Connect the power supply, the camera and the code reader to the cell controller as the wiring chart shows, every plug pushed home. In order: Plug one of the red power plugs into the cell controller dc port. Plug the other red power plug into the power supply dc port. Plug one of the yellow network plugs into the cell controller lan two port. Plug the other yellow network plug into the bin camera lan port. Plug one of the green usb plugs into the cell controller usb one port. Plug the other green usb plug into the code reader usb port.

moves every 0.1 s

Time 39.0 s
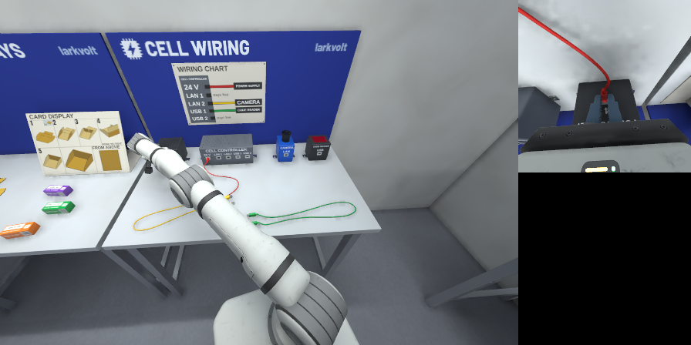C543 R385648436496581558400500493011e455593340 E484543

R499499508
R499499505502499501500
R499499502
R499499501501500501500
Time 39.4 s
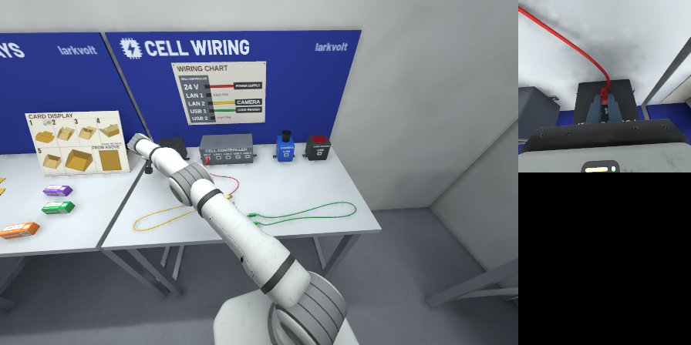C543 R385649435496581559400500493011e456591339 E484543

R499499500
hold
hold
R499499500500500500510
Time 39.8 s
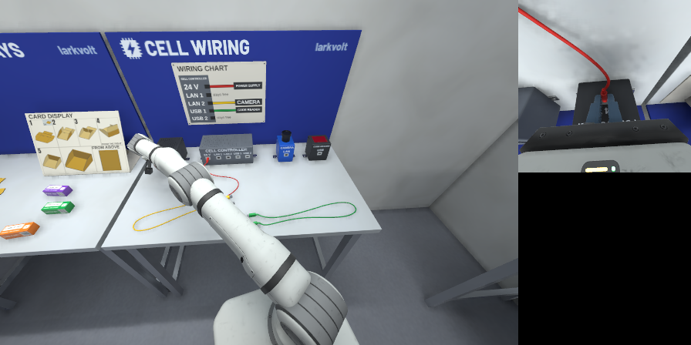C543 R385649435496581559400500493011e456590338 E484543

R499499500500500500507
hold
hold
R500498500
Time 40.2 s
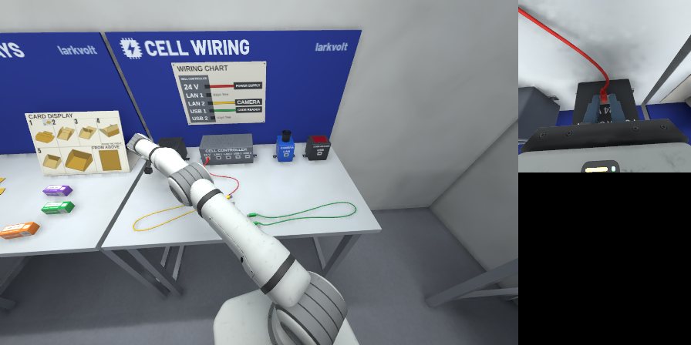C543 R385648435496581559400500493018e456591338 E484543

R501490495
R503481489500501500505
R514476480500505500500
R528479473500512500506
